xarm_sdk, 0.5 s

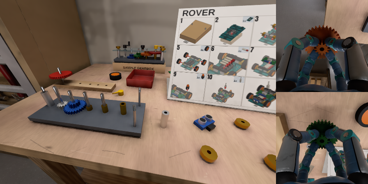R 197 -530 99, 0 -1 -100, 84 55 0, 19, tips 0 -16 122, 16 0 122, 0 16 123, -16 0 123. L 416 388 154, 0 0 -100, 60 -80 0, 19, tips 0 16 123, 16 0 123, 0 -16 123, -16 0 122. Base. Head -5 31. Camera 166 -8 198, 85 -8 -52, -9 -100 0
right.set_servo_cartesian([196.8, -529.9, 98.8, -179.8, 0.3, 123.1])
right.set_gripper_position(127)
right.move_thumb(0.0, -16.2, 122.3)
right.move_index(16.2, 0.0, 122.4)
right.move_middle(0.0, 16.1, 122.8)
right.move_ring(-16.0, 0.0, 123.2)
left.set_servo_cartesian([416.1, 388.1, 154.0, -179.9, -0.1, 37.2])
left.set_gripper_position(128)
left.move_thumb(0.0, 16.4, 122.7)
left.move_index(16.3, 0.0, 122.8)
left.move_middle(0.0, -15.9, 122.6)
left.move_ring(-16.4, 0.0, 122.4)
base.move(0.0, 0.0, 0.0)
head.move(-5.1, 31.0)

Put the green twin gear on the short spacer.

right.set_servo_cartesian([239.8, -459.7, 124.8, -179.9, 0.2, 131.3])
right.set_gripper_position(26)
right.move_thumb(0.0, -0.1, 113.3)
right.move_index(-5.8, 0.0, 109.2)
right.move_middle(-2.0, -7.9, 108.8)
right.move_ring(8.9, 0.0, 108.2)
left.set_servo_cartesian([416.3, 388.0, 154.1, -179.9, -0.1, 37.2])
left.set_gripper_position(29)
left.move_thumb(1.0, 6.4, 117.7)
left.move_index(0.3, -2.0, 114.8)
left.move_middle(6.0, 2.1, 112.6)
left.move_ring(-1.4, -4.0, 115.4)
base.move(0.1, 0.0, 0.0)
head.move(-4.9, 31.0)
